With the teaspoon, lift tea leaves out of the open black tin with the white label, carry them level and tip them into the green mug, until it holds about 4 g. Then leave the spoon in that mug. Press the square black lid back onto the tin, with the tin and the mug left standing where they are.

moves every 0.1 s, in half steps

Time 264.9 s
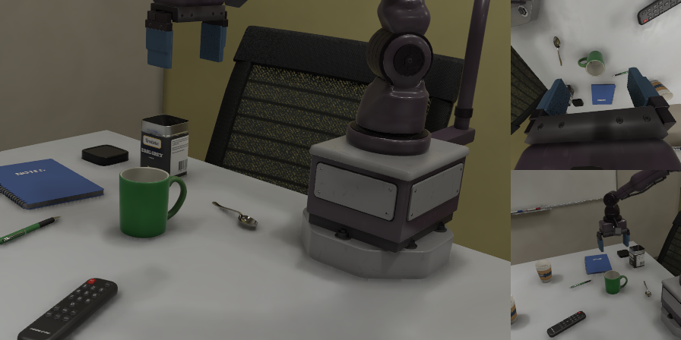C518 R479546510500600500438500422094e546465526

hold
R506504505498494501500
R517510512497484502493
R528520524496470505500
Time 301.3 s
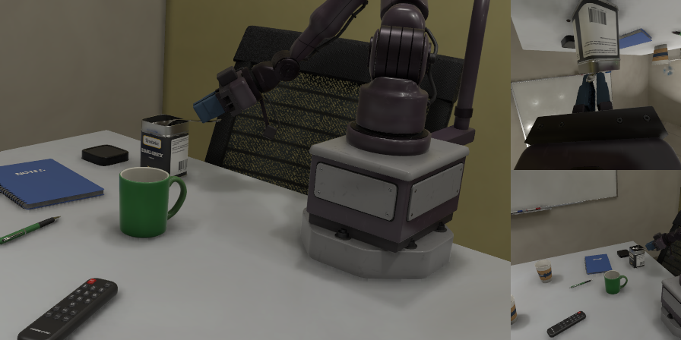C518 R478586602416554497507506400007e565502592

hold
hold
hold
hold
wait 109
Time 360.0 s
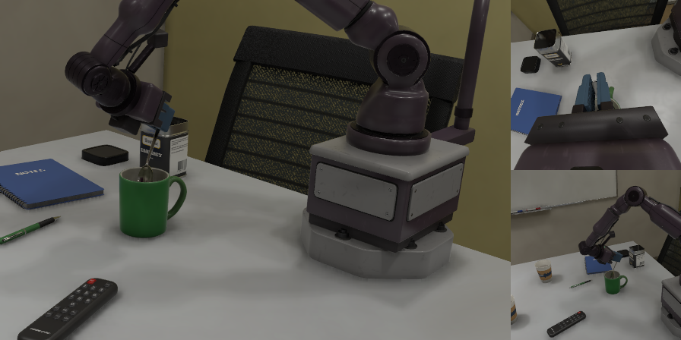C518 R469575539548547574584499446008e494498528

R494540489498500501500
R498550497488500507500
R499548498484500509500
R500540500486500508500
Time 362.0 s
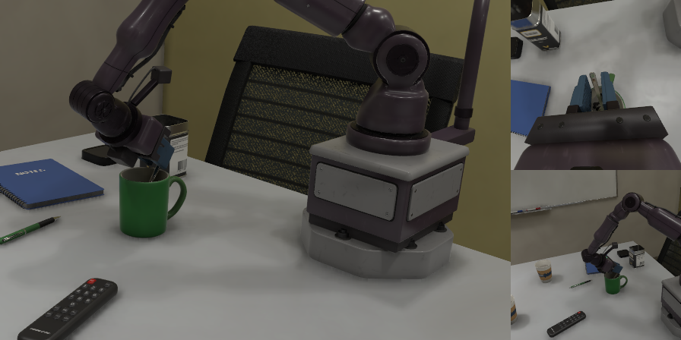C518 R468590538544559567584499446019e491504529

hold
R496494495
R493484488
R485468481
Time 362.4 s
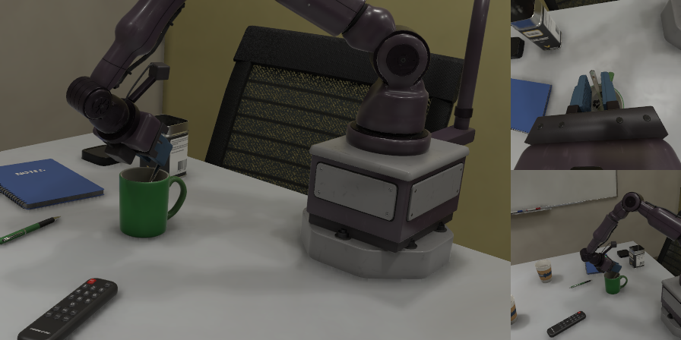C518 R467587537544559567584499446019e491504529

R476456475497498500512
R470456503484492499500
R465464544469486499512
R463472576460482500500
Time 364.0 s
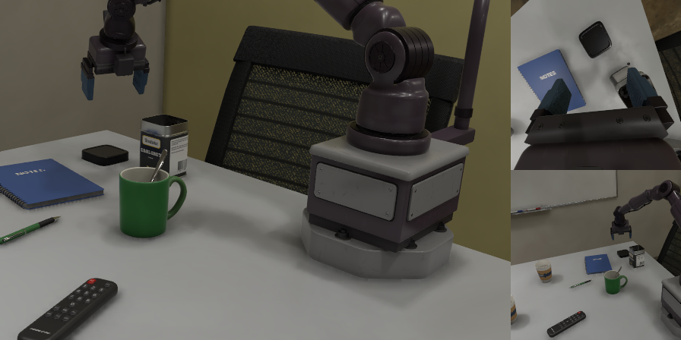C518 R436579605484592535584494554091e510501572

R462526592492448509500
R470550576494458509500
R478576554498470507500
R484590532501482504500
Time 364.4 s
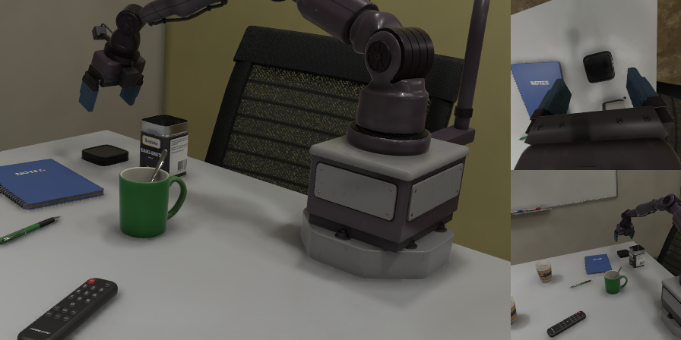C518 R430591620471592525566500576091e511517583

R491590517502490503500
R495572506
R498548501501498502500
R499524498
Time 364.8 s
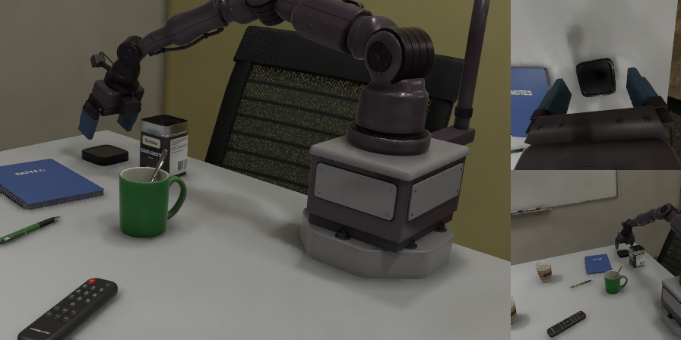C518 R429604621468591525563500578091e509528584

hold
hold
R500512500
R500526500
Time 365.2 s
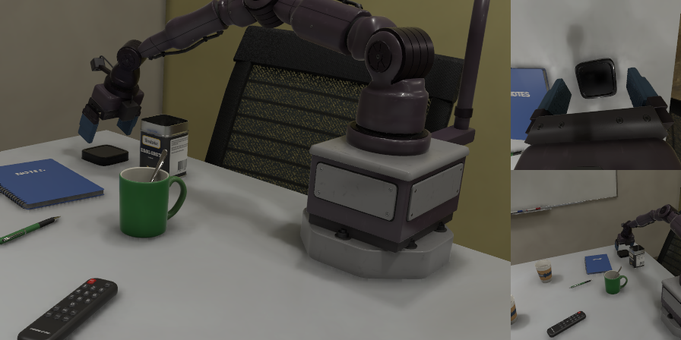C518 R429607621468591526563500578091e508529584

R500540500
R500546500
R499540498
R499526498
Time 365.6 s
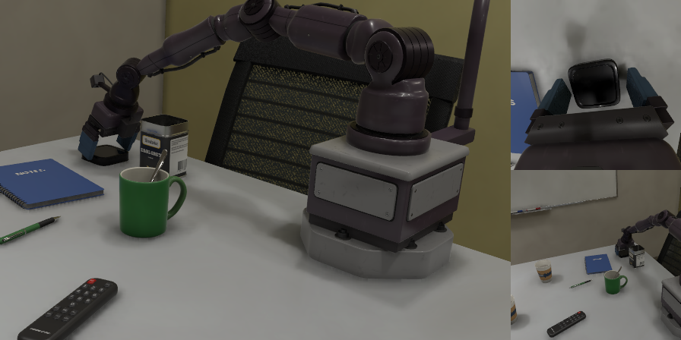C518 R429615621468591525563500578091e507536584

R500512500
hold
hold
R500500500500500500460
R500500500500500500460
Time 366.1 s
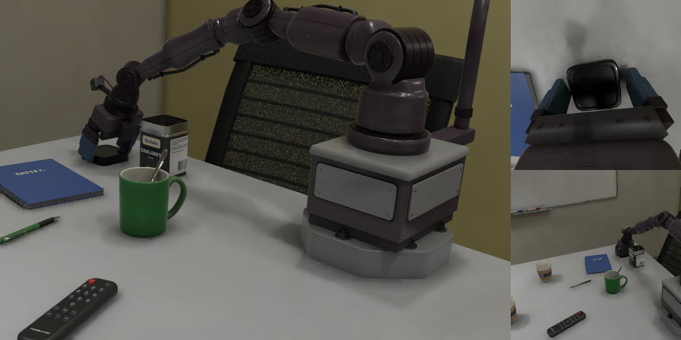C518 R429616621468591526563500578091e506537584

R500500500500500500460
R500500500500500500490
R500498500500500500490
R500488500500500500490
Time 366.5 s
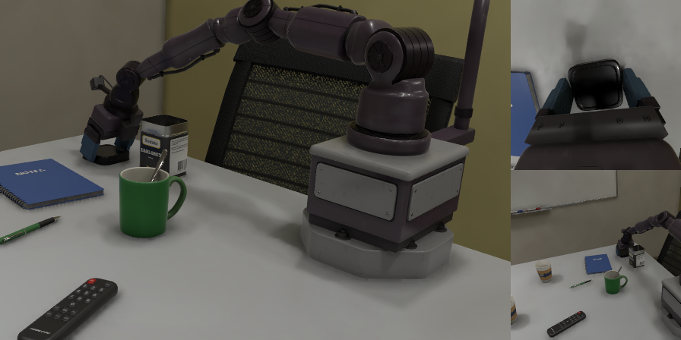C518 R429616621468591526563500578081e506537584

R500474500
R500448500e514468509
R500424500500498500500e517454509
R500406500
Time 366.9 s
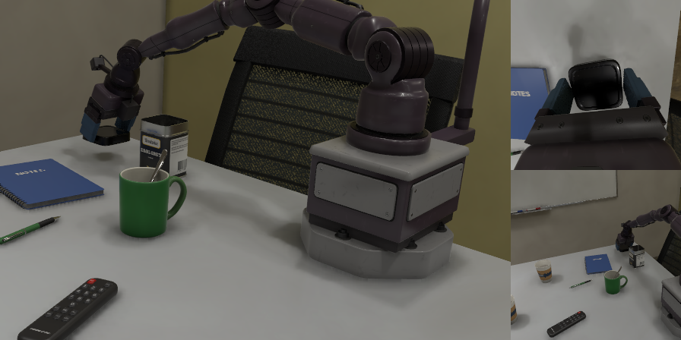C518 R429603621468591526562500578081e509530585

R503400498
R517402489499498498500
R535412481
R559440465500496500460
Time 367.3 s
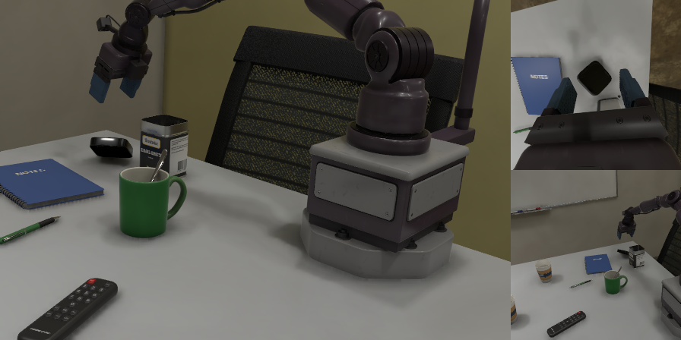C518 R434583618468591525561500579071e515514585

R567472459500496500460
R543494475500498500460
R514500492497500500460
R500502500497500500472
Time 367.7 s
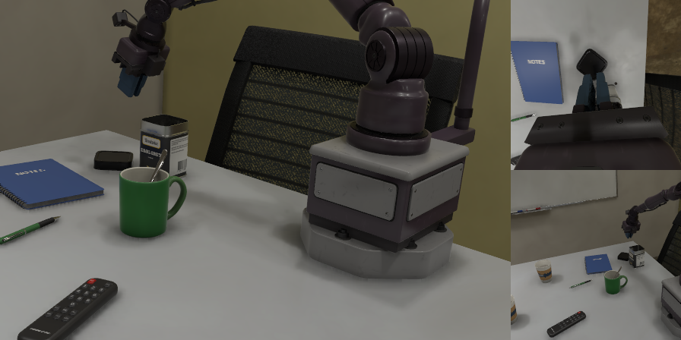C518 R442581614467591524560500580000e523503584

hold
hold
R497502500499508498530
R496504501496520498540
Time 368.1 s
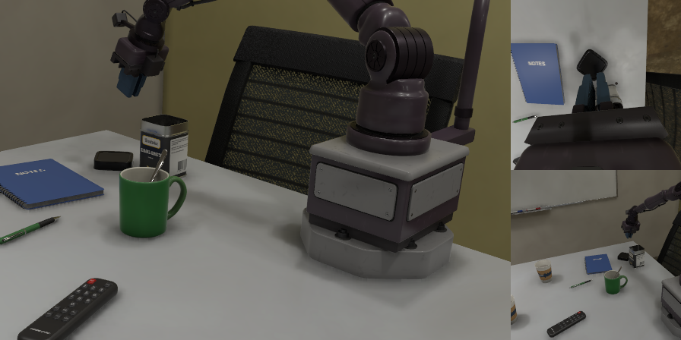C518 R441581614469592525564501577018e522503584

R493506500495534496540
R488510501494544495540
R487512500492548496540
R487514500492550496526
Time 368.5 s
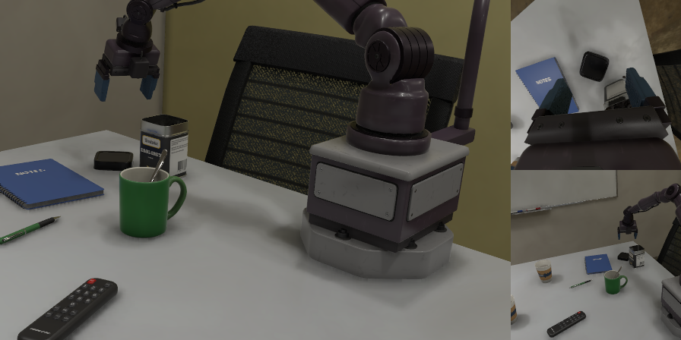C518 R439583614480594528585502552094e515506581

R489520498492550496500
R489532498492548496500
R490550500494542495500
R492564499494534495500
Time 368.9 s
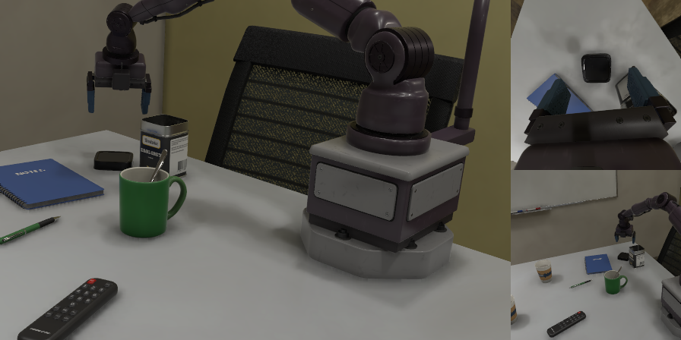C518 R437592614493596527598501521094e507514578

R494568499496522498500
R497566500499514498500
R497550500500508500500
R498534501500506500500
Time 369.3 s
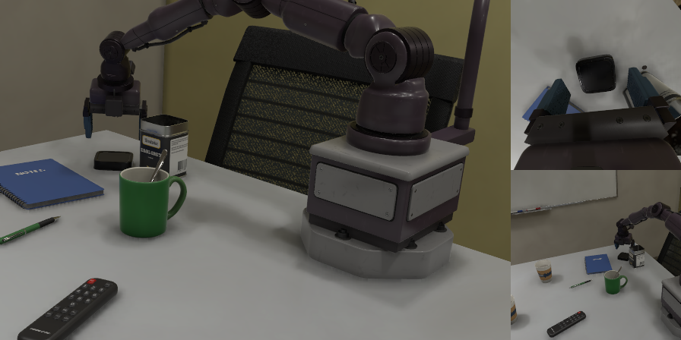C518 R436604614497597526599500511094e502525577

hold
R499504498
R500500500
hold
R500502500
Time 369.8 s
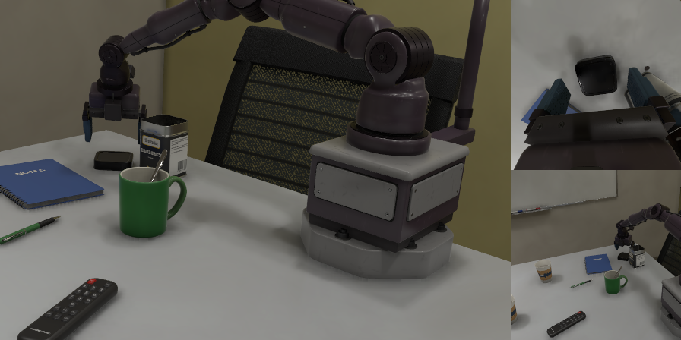C518 R436606614497597526600500510094e501527577

R500512500
R500524500
R500538500
R500546500
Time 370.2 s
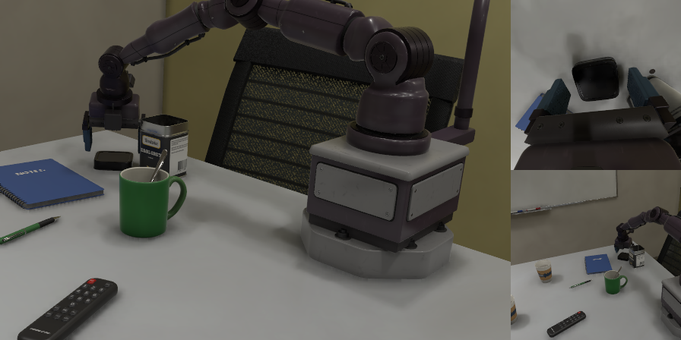C518 R436612614497597526600500510094e500530576

R500540500
R500526500
R500514500
hold
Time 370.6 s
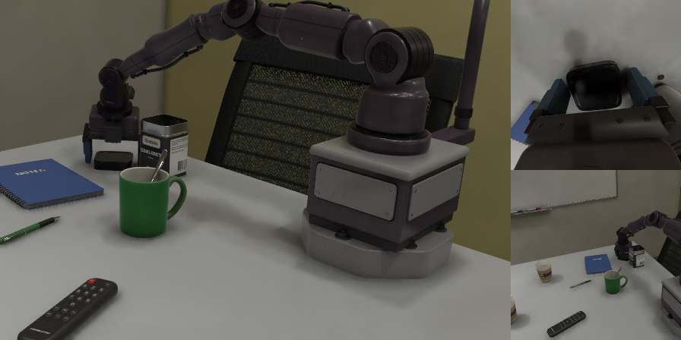C518 R436617614497597526600500510094e499535576

hold
hold
R500498500500500500460
R500500500500500500460
R500500500500500500460
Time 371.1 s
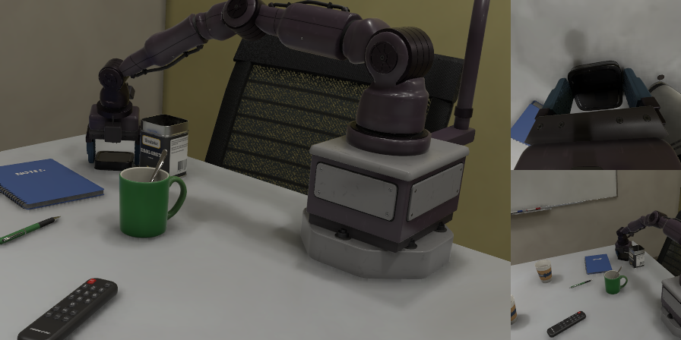C518 R436617614497596526600500510081e499535576

R500500500500500500490
R500494500500500500490
R500484500500502500490
R500464500500504500500
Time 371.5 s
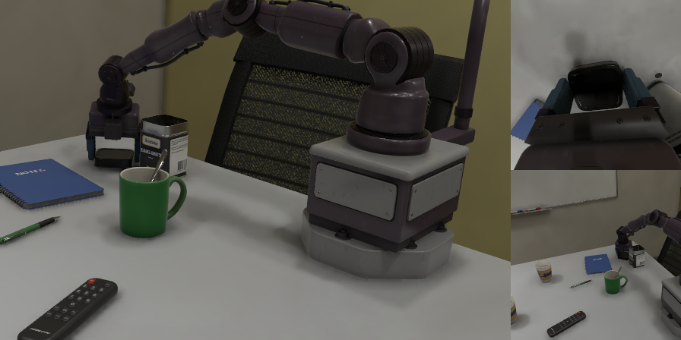C518 R436614614498596526600500509081e499534576

R500442500500506500500
R500422500499510498500
R502408499499512498500
R508404497500514500500e518442501
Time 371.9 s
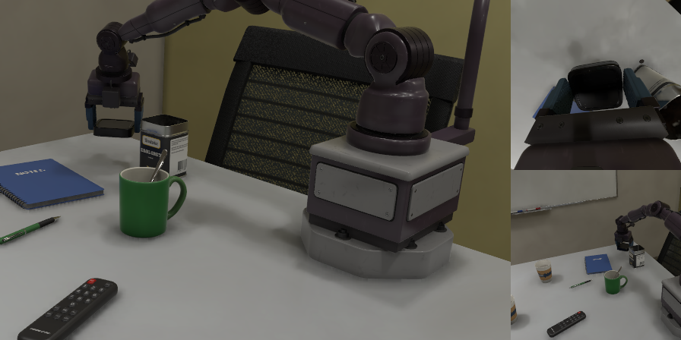C518 R436597613500597526600500502081e501523576

R518408494500520500500
R530424490500526500500
R542448483500532500500
R553472480499534498500
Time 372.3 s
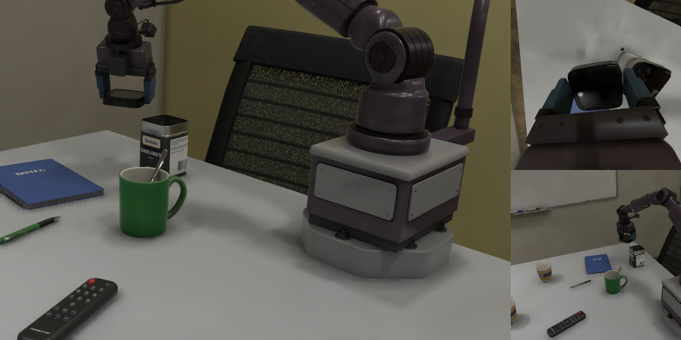C518 R444582611505596526598500481081e507509575

R556488478499534498500
R559498478500536500500
R559502478500536500500
R557504476499534498500
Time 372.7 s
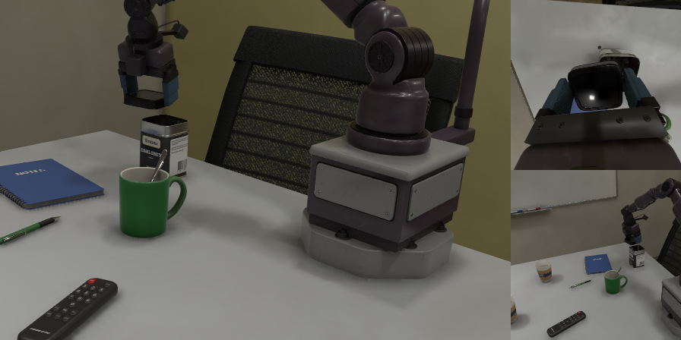C518 R456582606511596524590500456081e513499573

R555508476497534500500
R544514482500526500500
R526520491500514500500
R509518496
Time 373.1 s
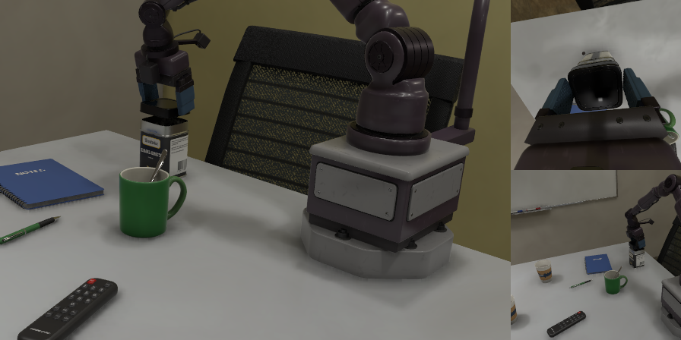C518 R464585602515597521582500442081e516495572

R502508499499502498500
hold
R498500501500500500500
hold
R500502500504498502500
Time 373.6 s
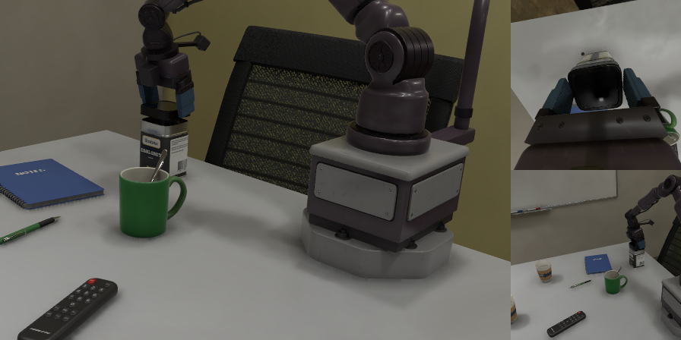C518 R464586602515597521581500442081e515496572

R499506496512498503500
R499508496512498503500
R498510497510498503500
R500510500506498501500
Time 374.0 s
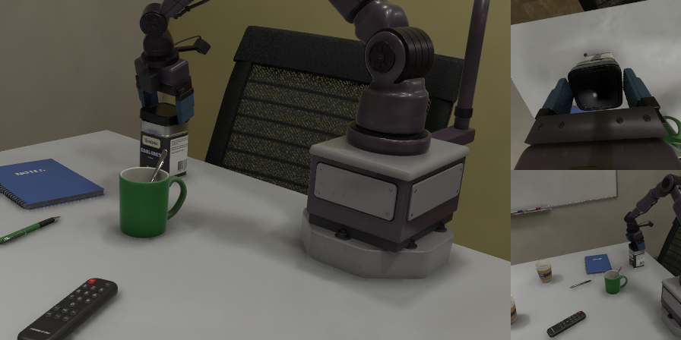C518 R464587602513595529582506444081e514494570

R500506503
R499504506
R499504506494500499500
R500506503492500499500
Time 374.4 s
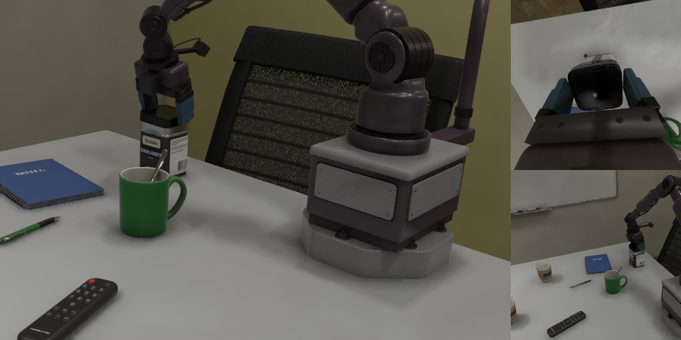C518 R464589603513595527583505444081e514495570

R500506503489500498500
R498510501490500500500
R500512500494500499500
R500512500
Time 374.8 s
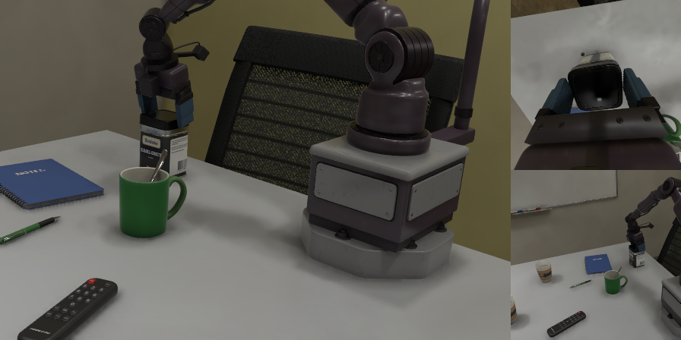C518 R464591603514597522583501444081e514498573

hold
hold
hold
hold
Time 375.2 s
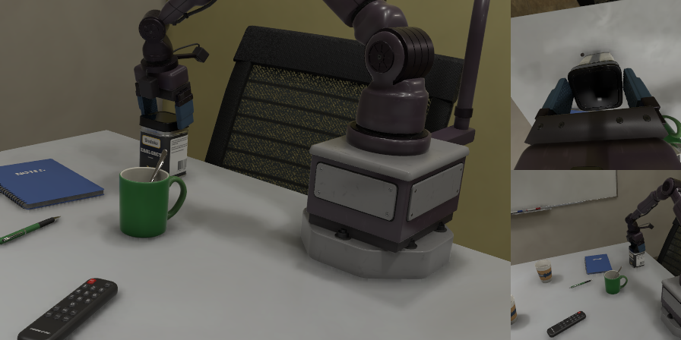C518 R464591603514597522583501444081e513498573

R500504500
R500510500
R500514500
R500518500
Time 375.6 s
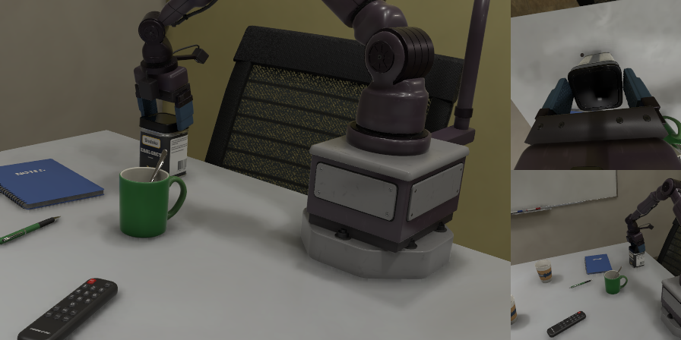C518 R464592603514597522583501444081e513499573

R500524500
R501526502498500501500
hold
hold
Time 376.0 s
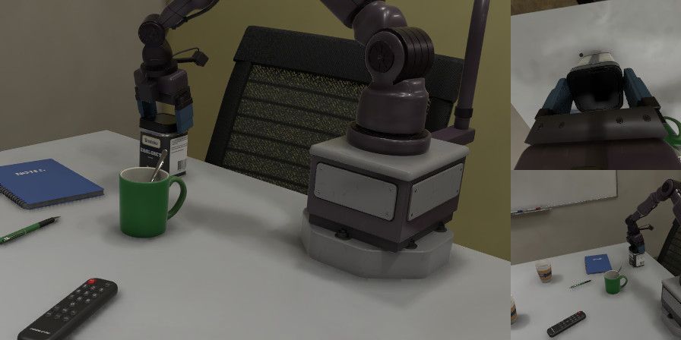C518 R464593603514597521583500444081e513500574

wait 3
R501512502
R501506502
R501502502
R501498502
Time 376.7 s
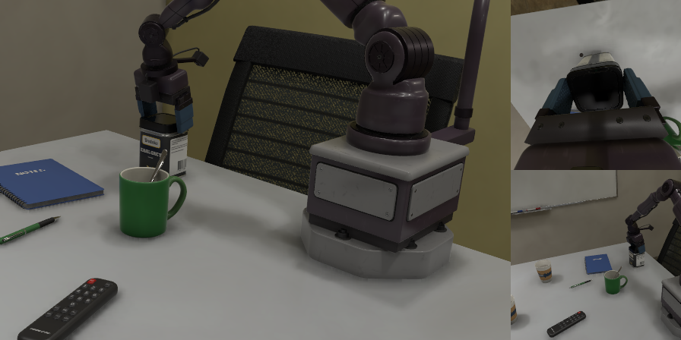C518 R464593603514597521583500444081e513500574

R500496500
R500496500
hold
hold
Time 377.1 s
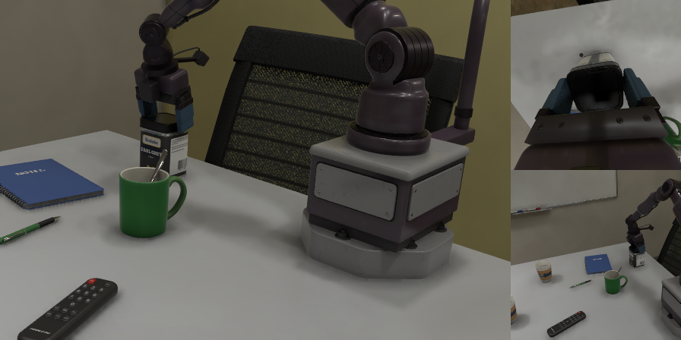C518 R464593603514597521583500444081e513499574

hold
hold
R500502500
R500504500500500500514
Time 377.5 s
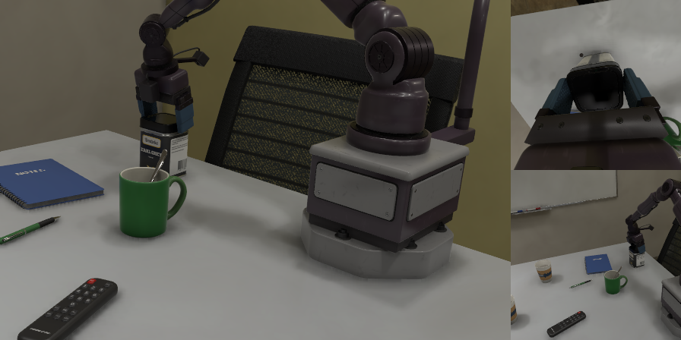C518 R464593603514597521583501443081e513499574

hold
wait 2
R500500500
R499490498
R499478498
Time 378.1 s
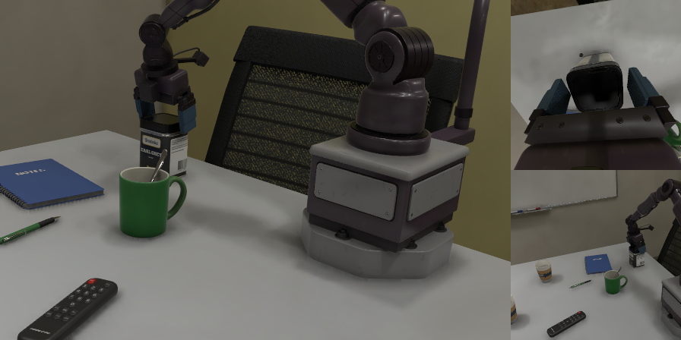C518 R464593603514597521583500444094e513499574

R499462498
R498444497
R495428494
R494420489
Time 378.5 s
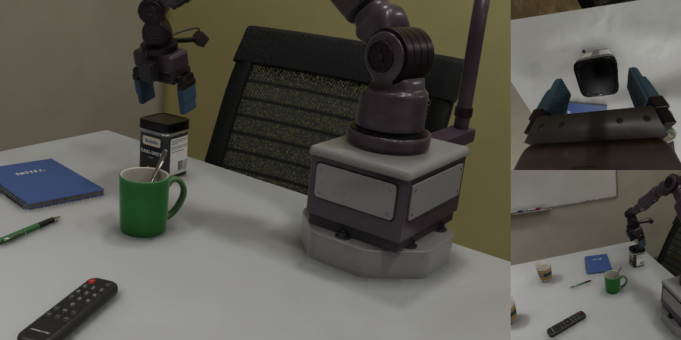C518 R463581602514597521582501443094e516493571

R494422489
R493432490
R495452494
R496472495
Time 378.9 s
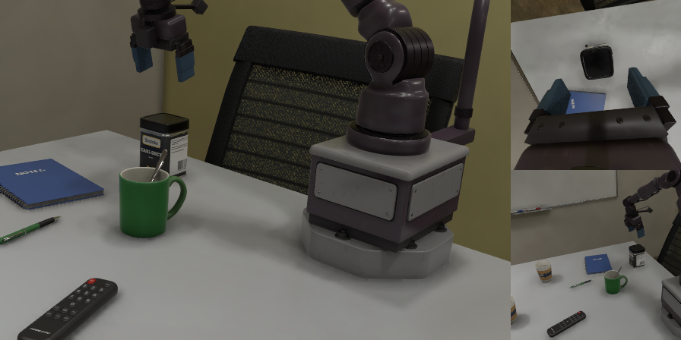C518 R462567600514597521583501444094e519488567

R498488497
R499496498
hold
hold
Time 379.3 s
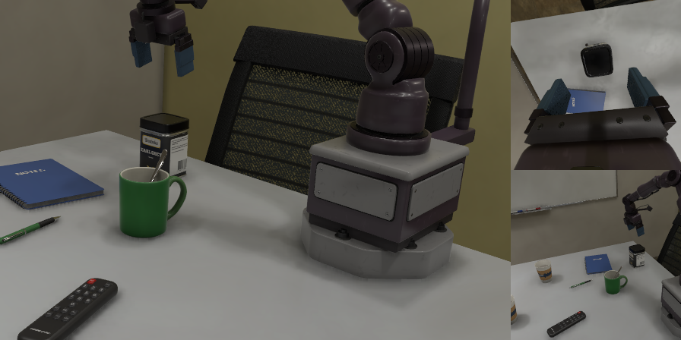C518 R462565600514597521583501444094e520487567

hold
hold
hold
hold
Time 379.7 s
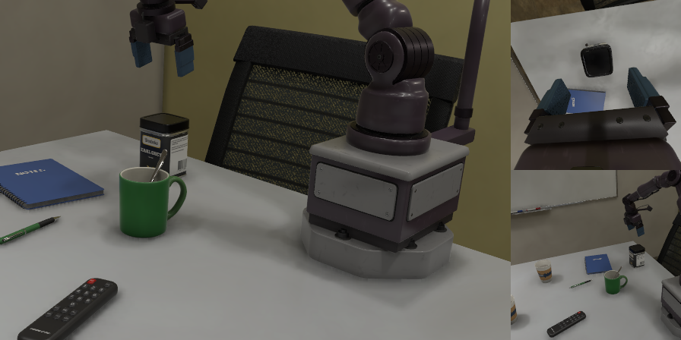C518 R462565600514597521583500444094e520487567

hold
hold
hold
hold
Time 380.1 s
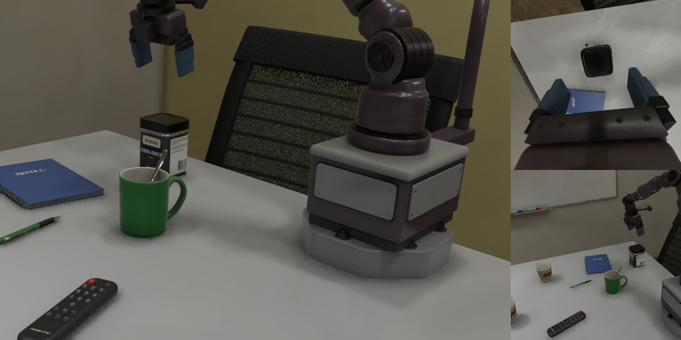C518 R462565600514597521583500444094e520487567

done
